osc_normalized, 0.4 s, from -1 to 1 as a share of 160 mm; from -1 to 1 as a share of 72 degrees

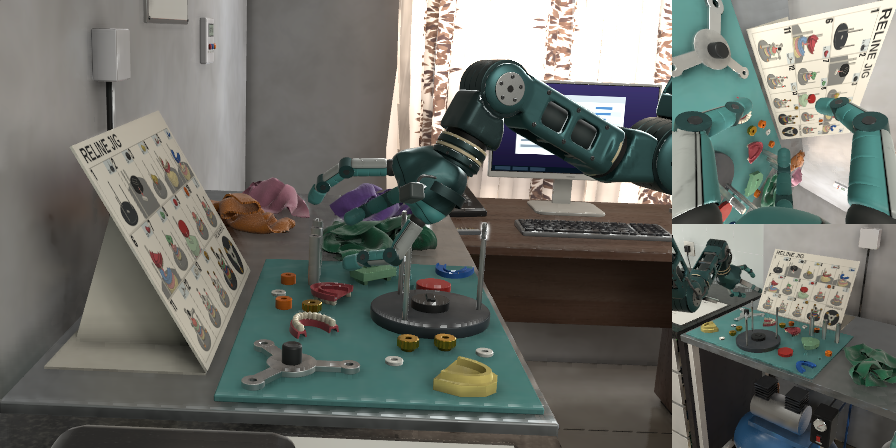R 654 -72 169, 70 -50 -52, 6 -68 73, 84, tips 0 -51 153, 43 25 153, -44 25 153. Base. Camera 984 862 400, -32 -92 -23, -95 32 3

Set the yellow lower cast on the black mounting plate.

[-0.290, 0.300, -0.378, 0.399, 0.075, -0.418, -0.14, 0.000, 0.000, 0.000, 0.000, 0.000, 0.000, 0.000, 0.000, 0.000, 0.000, 0.000, 0.000]
